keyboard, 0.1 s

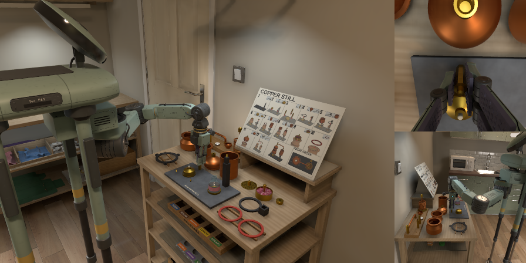R 10 648 1225, -1 100 0, 63 1 -78, 13. Base. Camera 715, 0 38 93, 100 0 0

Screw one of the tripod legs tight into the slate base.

> e12 x4
